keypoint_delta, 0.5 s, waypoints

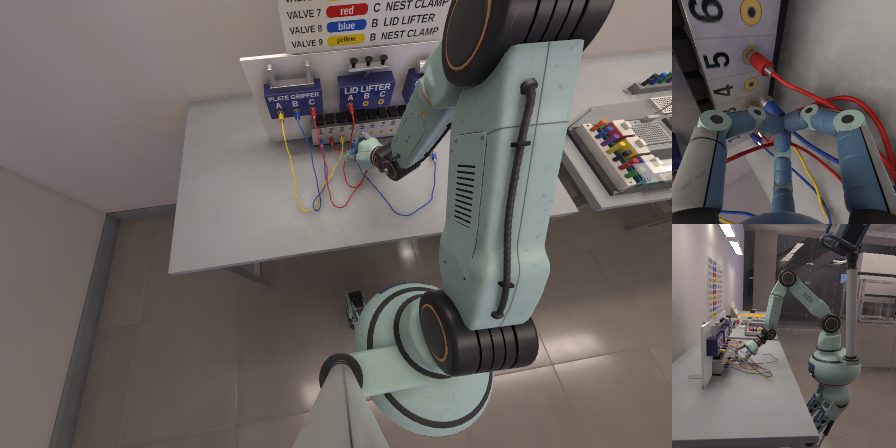R 64 622 523, -40 63 67, -19 66 -73, 1, tips 0 -8 131, 8 3 133, -7 2 133. Base. Head -9 68. Camera 661, 0 93 37, 100 0 0

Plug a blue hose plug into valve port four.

R501496512496508492498501498t500505497i489496493m512495491 B500500500
